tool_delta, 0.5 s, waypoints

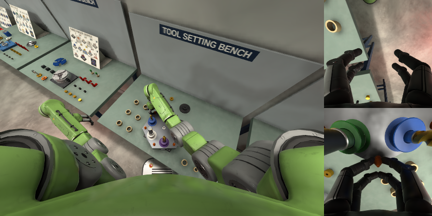R -62 762 412, 0 100 0, -87 0 -50, 11, tips 19 -13 146, 18 14 146, -18 5 142, -18 -5 142. L -533 710 259, 0 100 0, -71 0 -71, 71, tips 18 43 146, 18 -43 147, -18 -43 147, -18 43 147. Base. Head 0 60. Camera 871, 0 87 50, 100 0 0

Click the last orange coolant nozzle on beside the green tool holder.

R498499506500500500489t500522488i500467481m500478486r500523487 L500499500500500500501t500499500i500500500m500501500r500500500 B500500500
